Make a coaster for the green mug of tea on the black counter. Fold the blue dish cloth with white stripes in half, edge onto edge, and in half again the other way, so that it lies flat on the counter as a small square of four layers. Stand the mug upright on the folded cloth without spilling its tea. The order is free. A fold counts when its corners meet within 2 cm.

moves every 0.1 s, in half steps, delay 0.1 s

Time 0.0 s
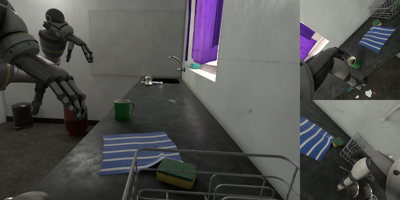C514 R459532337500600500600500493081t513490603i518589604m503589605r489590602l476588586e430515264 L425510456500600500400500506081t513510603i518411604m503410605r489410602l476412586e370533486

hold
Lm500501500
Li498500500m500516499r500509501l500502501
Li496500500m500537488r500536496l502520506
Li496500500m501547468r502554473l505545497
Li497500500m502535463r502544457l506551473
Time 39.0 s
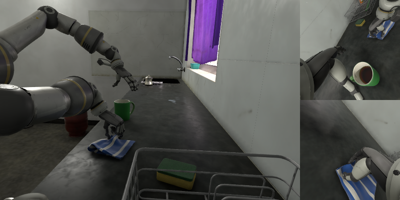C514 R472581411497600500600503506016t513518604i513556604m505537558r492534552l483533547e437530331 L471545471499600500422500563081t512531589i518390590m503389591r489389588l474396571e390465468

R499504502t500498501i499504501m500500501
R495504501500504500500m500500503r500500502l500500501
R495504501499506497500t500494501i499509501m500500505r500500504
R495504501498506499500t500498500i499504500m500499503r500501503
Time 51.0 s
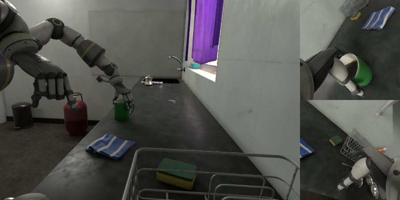C514 R452531345501600500597499476061t513489603i513588604m506536562r492533555l482532550e428487271 L469566470499600500422500563081t513520598i518409604m504420605r490421602l477420590e393476474

R500500500 Lm500505500r500506500
Lt500494502i500504501m500501500r500498500l500498499
Lt500482506i500510503m500504500
Lt500472507i499515504m500508500
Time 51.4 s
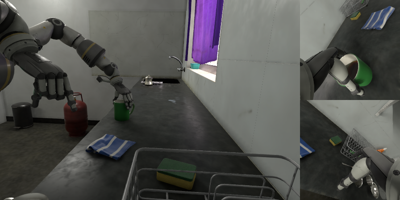C514 R452531345501600500597499476061t513489603i513588604m506536562r492533555l482532550e428487271 L469566470499600500422500563081t513515600i518413605m504422605r490422602l477421590e393476474

Lt500472505i499516503m500510499
Li499516503m500511499
Lt500478503i499516503m500512499
hold
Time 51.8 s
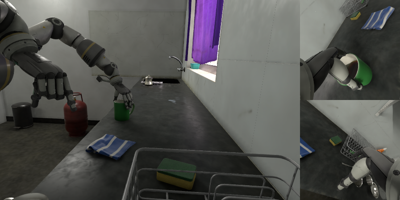C514 R452531345501600500597499476061t513489603i513588604m506536562r492533555l482532550e428487271 L469565471499600500422499563080t513510603i518412605m503421606r490421602l477420590e393476474

hold
hold
hold
L501504498500500500500t499480503
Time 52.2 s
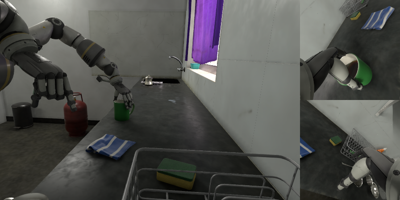C514 R452531345501600500597499476061t513489603i513588604m506536562r492533555l482532550e428487271 L469565471499600500422499563081t513510603i518412605m503421606r490421602l477420590e393476474

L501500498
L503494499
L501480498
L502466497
